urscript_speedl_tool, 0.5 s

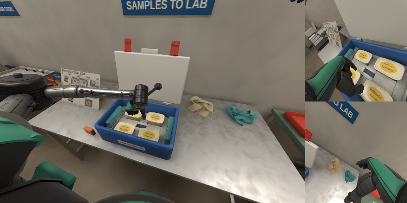R 383 -35 348, 0 100 0, 34 0 94, 96, tips 15 -12 123, 21 106 124, 4 106 125, -13 107 122, -28 104 102. L -71 416 371, 16 99 3, 68 -9 -73, 31, tips 15 -14 124, 15 -78 125, 6 -43 74, -10 -41 66, -21 -39 59. Base. Head 20 40. Camera 1450, 0 65 76, 100 1 0

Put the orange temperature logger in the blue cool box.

speedl(in_tool([0.000, 0.000, 0.000, 0.00, 0.00, 0.00]), a=5) # right
rq_move(0) # right
set_thumb([0.000, 0.000, 0.000]) # right
set_index([0.000, 0.000, 0.000]) # right
set_middle([0.000, 0.000, 0.000]) # right
set_ring([0.000, 0.000, 0.000]) # right
set_little([0.000, 0.000, 0.000]) # right
speedl(in_tool([-0.123, -0.136, -0.030, 0.12, -0.23, 0.58]), a=5) # left
rq_move(169) # left
set_thumb([0.000, 0.018, 0.001]) # left
set_index([-0.001, -0.022, 0.001]) # left
set_middle([-0.001, 0.000, 0.003]) # left
set_ring([0.000, 0.002, 0.002]) # left
set_little([-0.001, 0.000, 0.002]) # left
set_base([0.000, 0.000, 0.000])
set_head([0.00, 0.00])
